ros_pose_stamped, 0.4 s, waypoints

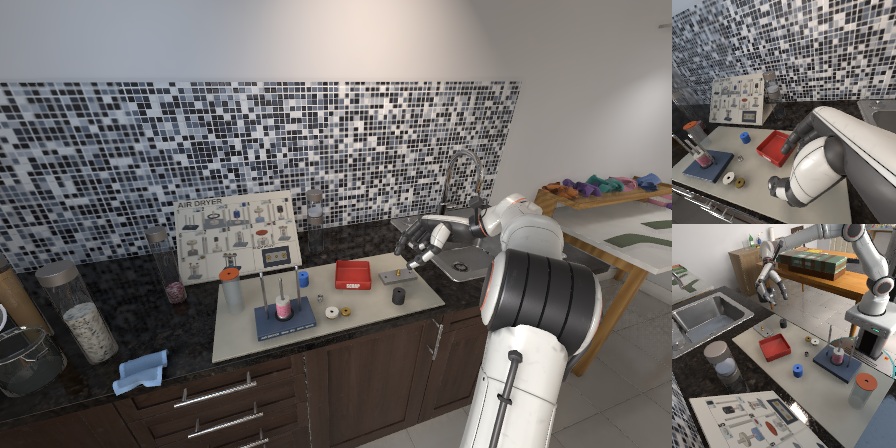R 634 -213 167, -6 72 -70, 100 9 0, 27, tips 21 32 176, 21 101 178, 9 62 105, -14 57 94, -30 55 85. Camera 31 134 618, 86 -20 -46, -23 -97 0
pose: {position: {x: 0.6336, y: -0.2133, z: 0.1672}, orientation: {x: -0.623, y: -0.678, z: -0.264, w: 0.287}}
gripper: {position: 0.0275}
thumb: {thumb_x: 0.0210, thumb_y: 0.0324, thumb_z: 0.1764}
index: {index_x: 0.0212, index_y: 0.1007, index_z: 0.1777}
middle: {middle_x: 0.0090, middle_y: 0.0616, middle_z: 0.1049}
ring: {ring_x: -0.0139, ring_y: 0.0571, ring_z: 0.0938}
little: {little_x: -0.0299, little_y: 0.0554, little_z: 0.0845}

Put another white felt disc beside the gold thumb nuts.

pose: {position: {x: 0.6342, y: -0.1862, z: 0.2190}, orientation: {x: -0.622, y: -0.679, z: -0.264, w: 0.288}}
gripper: {position: 0.0264}
thumb: {thumb_x: 0.0208, thumb_y: 0.0322, thumb_z: 0.1764}
index: {index_x: 0.0218, index_y: 0.0994, index_z: 0.1776}
middle: {middle_x: 0.0087, middle_y: 0.0610, middle_z: 0.1040}
ring: {ring_x: -0.0140, ring_y: 0.0575, ring_z: 0.0931}
little: {little_x: -0.0296, little_y: 0.0554, little_z: 0.0847}
